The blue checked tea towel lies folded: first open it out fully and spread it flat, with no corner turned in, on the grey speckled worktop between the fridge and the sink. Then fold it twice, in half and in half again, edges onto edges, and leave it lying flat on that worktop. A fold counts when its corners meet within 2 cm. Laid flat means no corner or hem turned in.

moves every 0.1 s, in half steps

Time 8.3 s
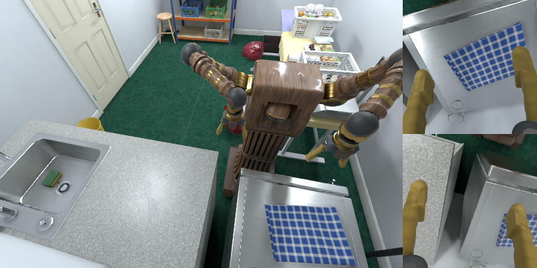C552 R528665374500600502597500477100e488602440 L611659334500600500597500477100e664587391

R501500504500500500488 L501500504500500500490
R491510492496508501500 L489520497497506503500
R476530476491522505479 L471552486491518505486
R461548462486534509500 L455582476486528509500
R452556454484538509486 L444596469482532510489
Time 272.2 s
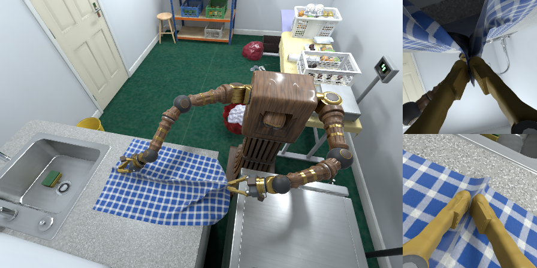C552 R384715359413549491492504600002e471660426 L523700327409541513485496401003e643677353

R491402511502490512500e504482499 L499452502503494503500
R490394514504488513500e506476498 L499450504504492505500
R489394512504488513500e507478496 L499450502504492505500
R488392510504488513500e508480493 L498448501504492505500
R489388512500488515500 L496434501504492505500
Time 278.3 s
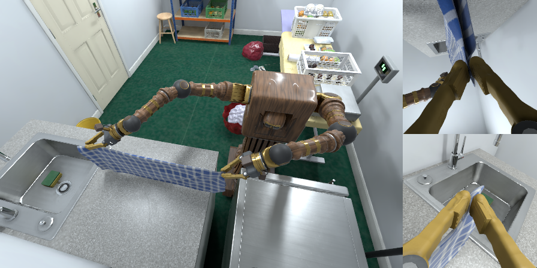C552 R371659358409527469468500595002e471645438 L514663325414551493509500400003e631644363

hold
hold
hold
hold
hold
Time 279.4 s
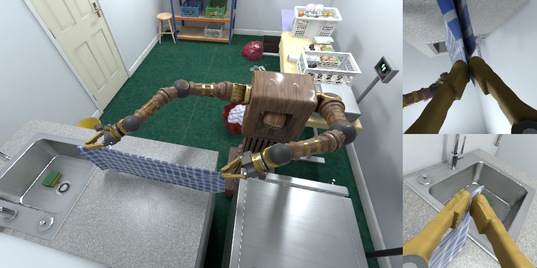C552 R371659358409527469468500595002e471645438 L514663325414551493509500400003e631644363

hold
hold
hold
hold
hold
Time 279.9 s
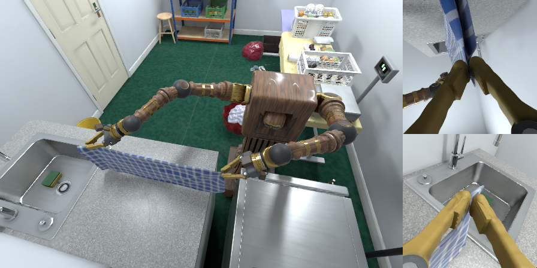C552 R371659358409527469468500595002e471645438 L514663325414551493509500400003e631644363

hold
hold
hold
hold
hold
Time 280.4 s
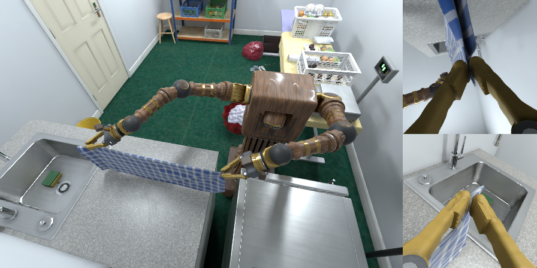C552 R371659358409527469468500595002e471645438 L514663325414551493509500400003e631644363

hold
hold
hold
hold
hold
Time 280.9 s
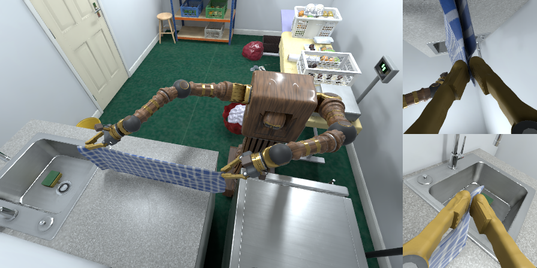C552 R371659358409527469468500595002e471645438 L514663325414551493509500400003e631644363

hold
hold
hold
Le475544493
Le474560489
Le471570488
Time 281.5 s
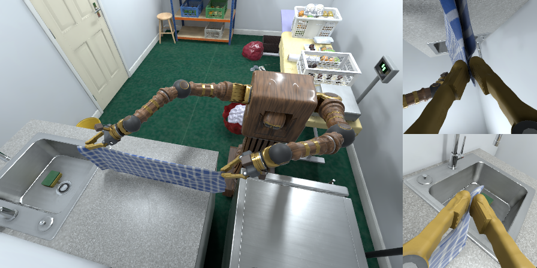C552 R371659358409527469468500595002e471645438 L514663326415551493508500400003e631647362

Le470572490
Le465570494
Le464566499
Le461566504
Le456560507
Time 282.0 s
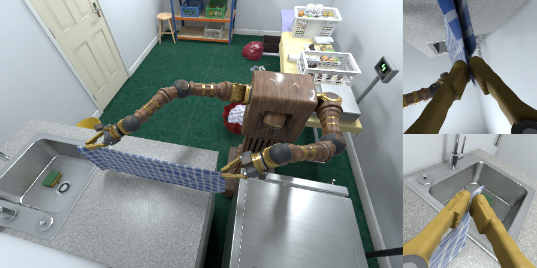C552 R371659358409527469468500595002e471645438 L514663325415551493508500400003e628658359

Le457552511
Re517500453
Re523490447
R509496510e528484441
Re529486439
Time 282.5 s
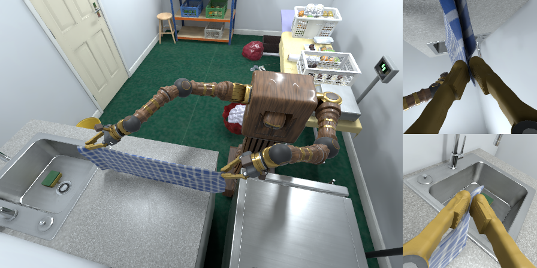C552 R371660358409527469468500595002e473642436 L514663325415551493509500400003e625665360

Re529490439
R509498510e529494437
R511498509e529500437
R511498509502500499500e528504435 L506498505
R511500509e526510435
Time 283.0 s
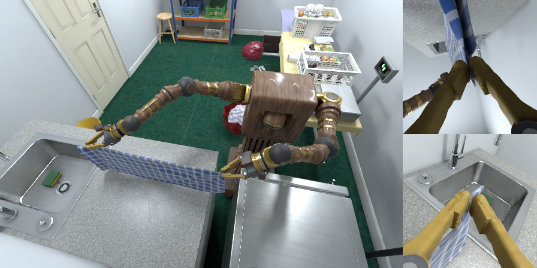C552 R371660358409528469468500595002e479636429 L514663325414551493509500400003e625665360

Re525514438
Re522520441
R511502507e518526444
Re515528447
R509502501497498505500 L503500503498498501500
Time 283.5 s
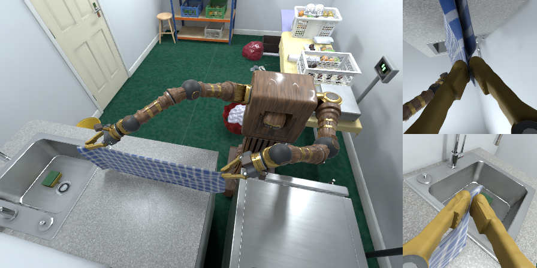C552 R371660358409528469468500595002e485634421 L514663325414551493509500400003e625665360

R510504497497494509500 L501502498498496501500
R507512496496494514500 L500504494499494502500
R507514496496492516500 L500506492499494502500
R510526505497496511500 L504516501
R514536519498500507500 L507528517498500501500
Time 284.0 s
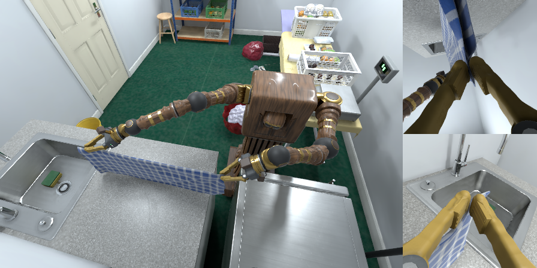C552 R370661356409520465464500593002e491640408 L513665323414550490512500401003e625666359

R516548545499506502500 L512540538500506500500
R519554563500508500500 L516550558500510500500
R519556574498512499500 L518554566498512501500
R517554576495514497500 L517554570494514502500e519562492
R515552575493516498500 L517550568492516502500e515560495
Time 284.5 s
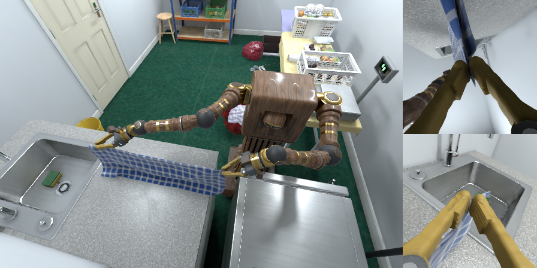C552 R373672367407519470470502595002e500653394 L516676335413549495504497400003e632675356

R512552574493516496500 L517550568494516500500e515562500
R515558575490518495500 L517554570490514501500e519562500
R516564581486520490500 L519560576485514500500e516568504
R518570585484522488500 L518566580484514501500e519572507
R518572585481522487500 L519570582484514501500e516578512
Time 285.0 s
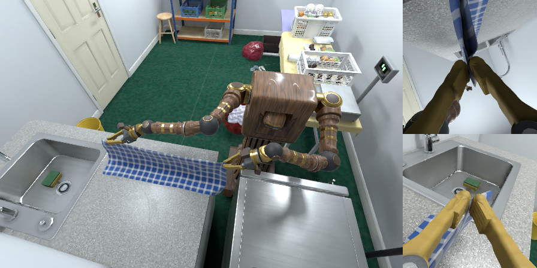C552 R376683381405522480481510598002e504660390 L519687347412548499494486401003e637688356

R518574585481522485500 L518570580484514503500e517576514
R520574584479522486500 L518570580482514503500e519570515
R518570578474518485500 L519566574478512503500e517572520
R517564568468514485500 L516560564472510504500e511582530
R514558559464510484500 L513556555466508506500e507588537
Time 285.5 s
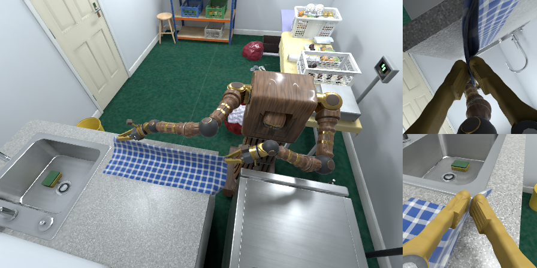C552 R380698397405529488497528596002e504664390 L523702362411546500486472405003e641704359

R513554555464510484500 L511554551463508507500e507588542
R513554555462510485500 L511554551463508507500e510584545
R514554552462510485500 L511554551463506507500e513580548
R513548548460506487500 L510550545461506508500e513574550
R510540541457504490500 L508544539459504509500e516568552
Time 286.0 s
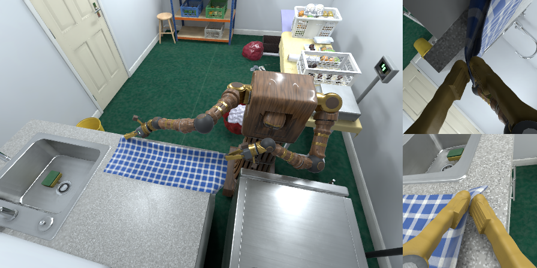C552 R382710408408536486507553584002e498661394 L525713372409540493483446417003e643723370

R509534535455502491500 L508540533457504509500e518564551
R508532533454502493500 L507538531457504509500e522552545
R506522525465500494500 L505528524467504508500
R505512515 L503516516
hold
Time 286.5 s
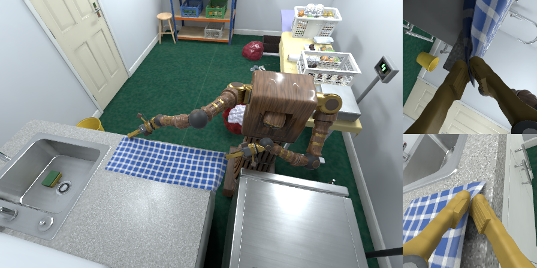C552 R384716413409535477511574566002e492659399 L526720377406531486485426435003e646733379

hold
hold
hold
hold
hold
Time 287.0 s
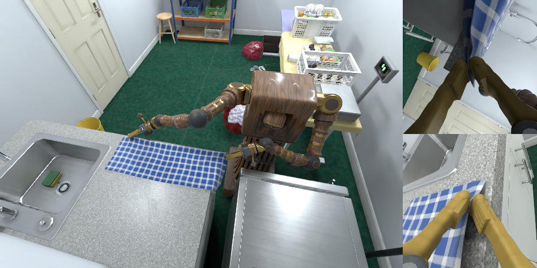C552 R384716413409535476511574566002e492659399 L526721377406531486485425435003e646734380

L502500506
hold
hold
hold
L499500504
hold
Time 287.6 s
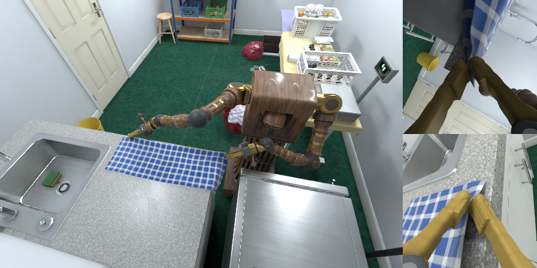C552 R384716413409535476511574566002e492659399 L526721377406531486485425435003e646734380

hold
hold
hold
hold
hold
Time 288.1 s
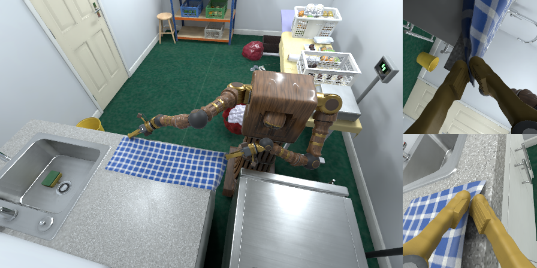C552 R384716413409535476511574566002e492659399 L526721377406531486485425435003e646734380

hold
hold
hold
hold
hold
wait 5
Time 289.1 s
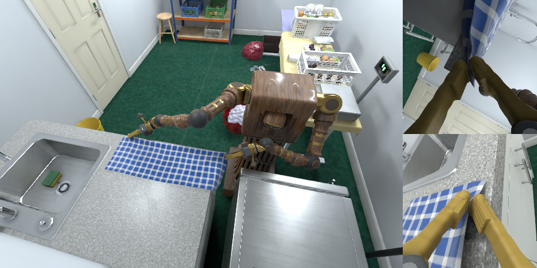C552 R384716413409535476511574566002e492659399 L526721377406531486485425435003e646734380

hold
hold
hold
hold
hold
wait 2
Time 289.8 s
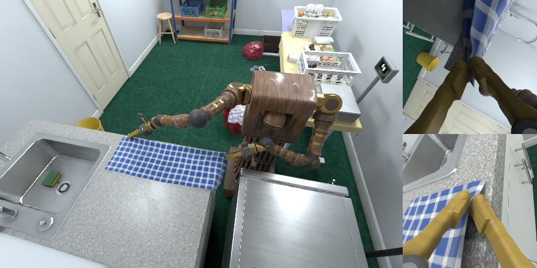C552 R384716413409535476511574566002e492659399 L526721377406531486485425435003e646734380

hold
hold
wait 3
R499494504498500501511 L503500503498500499512
R500492506498502501524 L503500503498500499527
R500490508498502499500 L505500503
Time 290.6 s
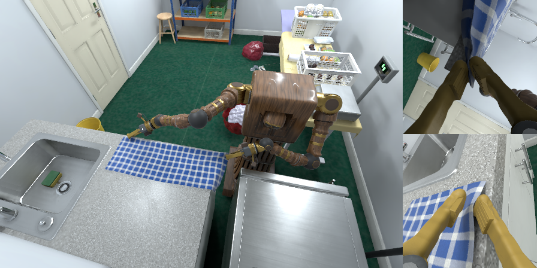C552 R384716413409534476511575565020e492659399 L526721377406531486485425436003e646734380

R504490511498502499500 L507498504498502499500
R507490523 L523492501
R512482534 L542486500
R517478543 L558482497498500501500
R520476544501500498503 L560480496500500500516
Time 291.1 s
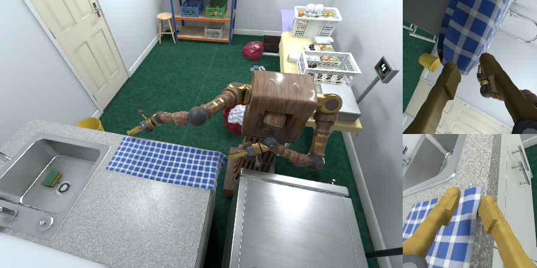C552 R385713418409535477512575564026e491656400 L532719376406531486484424437030e651733378

R524472530509500489500 L548472494509500501500
R533464513517498480504 L535460491519500500503
R542458502523498472500 L526452490526500503500
R546456499526500469503 L524450490528498502504
R546454499527500466500 L522448491528498502500
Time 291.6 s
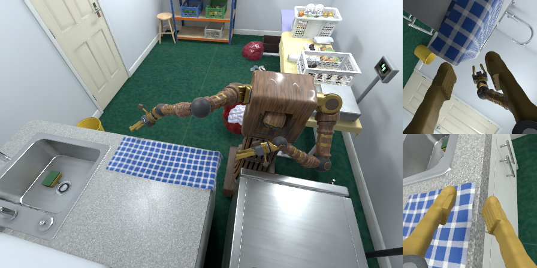C552 R392706421415550481522565573036e496641402 L540711374406532489486433427041e657730374

R546456499527500466504 L522448491528498502504
R544458501528498468500e537402551 L520450492528500502500
R542462502525498471500e533422546 L520454492525500501500
R541466498518504476500e535454519 L518458490523500501500
R543478489506516477500e540494475 L520462490520500504500
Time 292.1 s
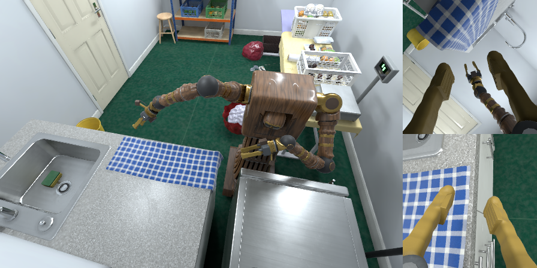C552 R401698419429570491534545583040e505621412 L544701371406532495487448415045e658726370

R547492481495528478500e545534434 L519464488518500505500
R550502478490534476500 L519466488516500505503
R552504478489538476500 L519466486516498505504
R552504480487538477500 L521466485516498505500
R552504480487538477500 L521466487516500505500
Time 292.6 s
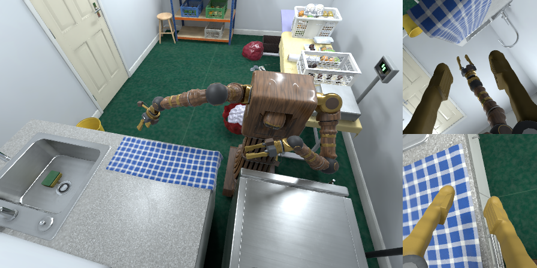C552 R411697414440580502558542570040e514626402 L549694367404529498490459409049e660723368

R552502478487538477500 L521466487516500505500
R551502476487538477503 L519466486516500505503
R551502476487538477500 L519466486516500505500
R551500476487538477500 L519466486516500505500
R551500476487538477500 L521466487516498505500
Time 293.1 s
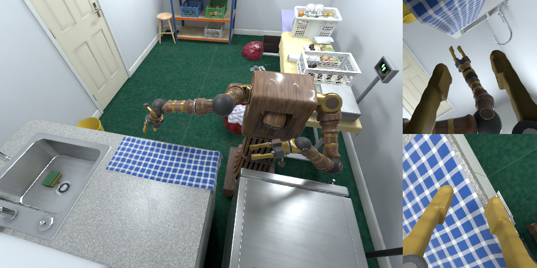C552 R422697409456589508581536546043e519633394 L553687364403525501491471405052e663721367

R551500474487538477500 L521466487516498505500
R551500474487538479500 L521464487516498505500
R551500474487536479500 L519466486516500505504
R551500474487536477500 L519466486516500505500
R551500474487536477500 L519466486516500505500e521478487
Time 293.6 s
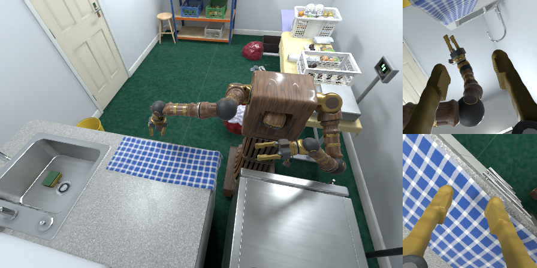C552 R433698402473596509595525519043e522636391 L557680360402521503493482402056e666719365

R551500474487538477500 L521464487516500505500e532466482
R551500474487536477500 L521464487516500505500e532464482
R551498474487536477500 L521464487516498505500e516484491
R551498474487536477503 L521466485516498505504e490508503
R550498472487536477500 L521466485517498507500e478520509
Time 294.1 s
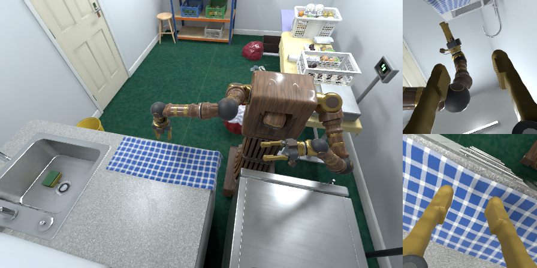C552 R443698396491599505599509491046e523636391 L562673356402517504494492400057e670714363

R543498476488530481500 L517472488516500505500e481516508
L510482493
R511500496496508495500
hold
hold
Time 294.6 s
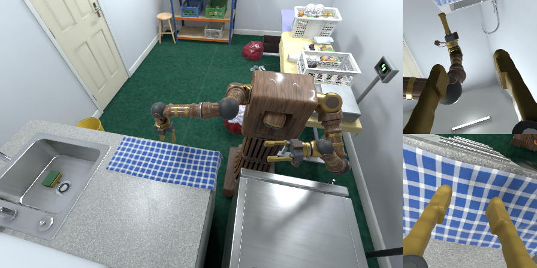C552 R448698393500600500597500477046e524635391 L564669354401514506494498400060e669716364

R501498504
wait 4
L500498506
L500496506
hold
hold
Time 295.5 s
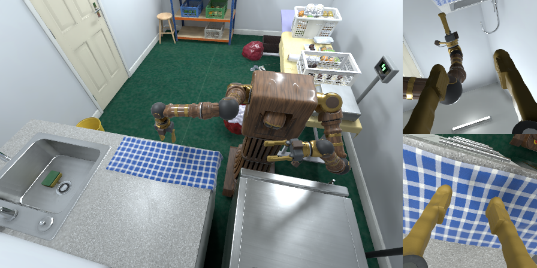C552 R448698393500600500597500477046e524635391 L564669354401514506494498400060e668716363

hold
R504520505
R507542508
R509560510
R509564510
R509564510
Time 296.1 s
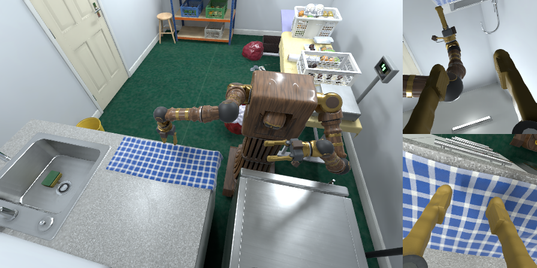C552 R450706394500600500597500477046e524638389 L564669354401514506494498400060e668716363

R509560510
R507542508
hold
hold
hold
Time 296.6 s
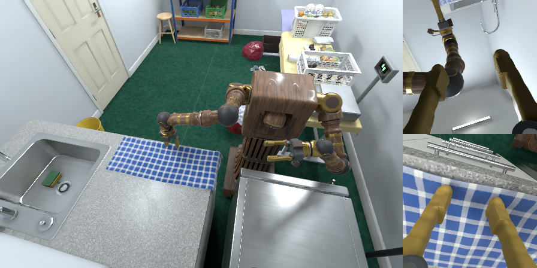C552 R451715394500600500597500477046e524641388 L564669354401514506494498400060e668716363

hold
R504506501499498498500
R510514499498496499500
R508520500
R504522501
R502524501500498500500
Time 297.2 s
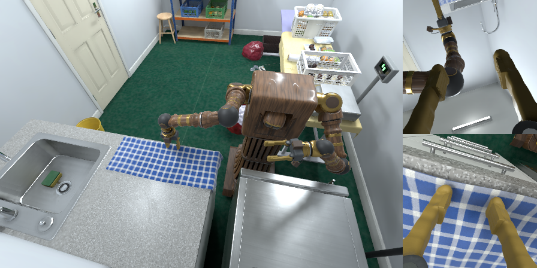C552 R452718394500600499598499479046e524642387 L564669354401514506494498400060e668716363

R501524504500498500490
R501518504500500500500
R501508504500502500490
R501508504500504500490
R501506502500504500490
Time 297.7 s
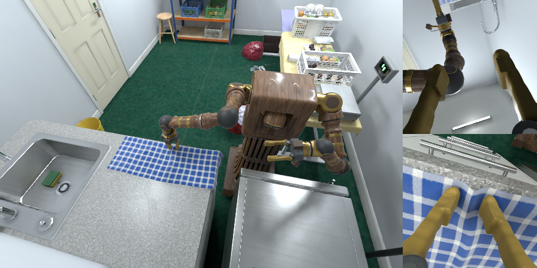C552 R452720394500600500598500479027e524644387 L564669354401514506494498400060e668716363

R501506504499504498500
R501506504499504498490
R501506504499504498490
R501504502500504500494
R501504502500504500494
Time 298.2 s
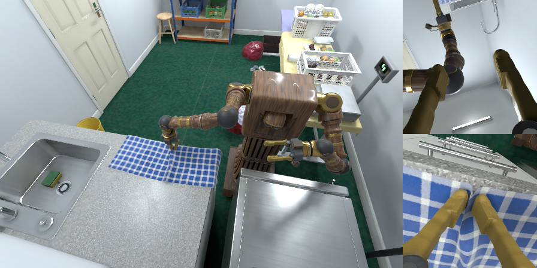C552 R452721394501600499597499476004e524644387 L564669354401514506494498400060e668716363

R501502502500504500500
R501502504500504500495
hold
hold
hold
hold
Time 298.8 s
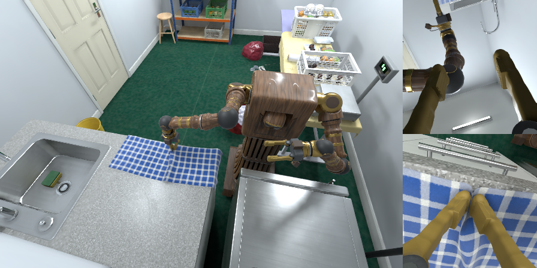C552 R452721394500600500597500474002e524644387 L564669354401514506494498400060e668716363

hold
Re495510497
Re491494505
Re484476515
Re480462525
R499498504e478458530
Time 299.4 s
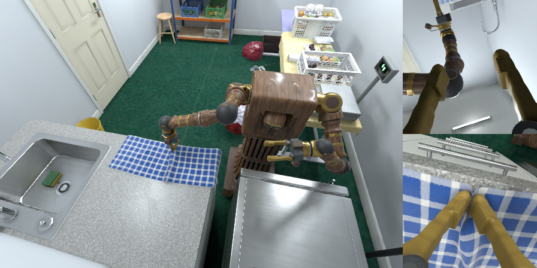C552 R452721394501600500596499474002e523638390 L564669354401514506494498400060e668716363

R499474502e487462525
R498440501e501468518
R500412500
R502398499
R503390497497494503500
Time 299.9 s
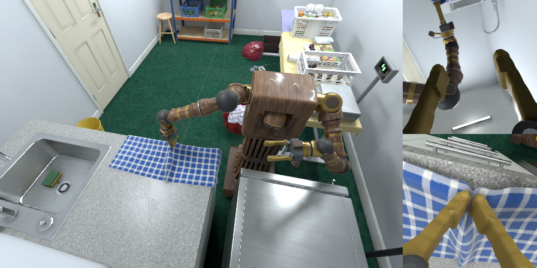C552 R452711394500600499596500474002e524628396 L564669354401514506494498400060e668716363

R508382493493486504500
R514376490492480507500
R515372489490478507500e533460525
R517372486488476510500e530462529
R517372486488476510500
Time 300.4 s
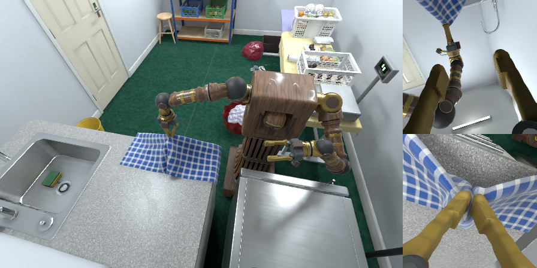C552 R454683391496600493599503486002e532617403 L564669354401514506494498400060e668716363

R517372486488476510500
R519374486488476508500
R524386484492472509500
R532400482495468510500
R538414480499462511500
